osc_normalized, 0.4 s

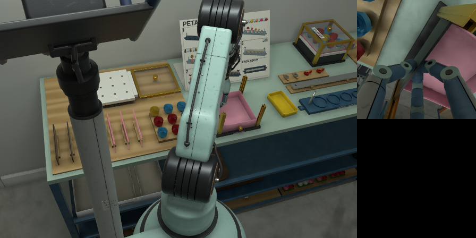R 380 -279 87, -2 4 -100, -3 -100 -4, 0, tips 0 -8 147, 5 5 146, -5 5 146. Base. Camera -405 216 1030, 60 -27 -75, -33 -94 7

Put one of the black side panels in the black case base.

[0.000, 0.000, -0.062, 0.008, -0.012, 0.000, 0.70, 0.000, 0.000, 0.000, 0.000, 0.000, 0.000, 0.000, 0.000, 0.000, 0.000, 0.000, 0.000]
